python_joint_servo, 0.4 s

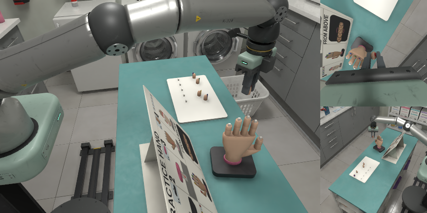R joints 10 66 39 37 -35 84 -109, 754 23 243, 0 1 -100, 85 53 0, 16. Torso joints 594. Base. Camera 449 -473 623, 6 77 -64, 99 -12 -5
arm.servo_j([0.170, 1.151, 0.686, 0.650, -0.614, 1.469, -1.902])
arm.gripper.move(0.016)
torso.move(0.594)
base.move(0.000, 0.000, 0.000)

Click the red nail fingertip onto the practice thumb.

arm.servo_j([0.211, 1.215, 0.696, 0.469, -0.647, 1.559, -2.325])
arm.gripper.move(0.000)
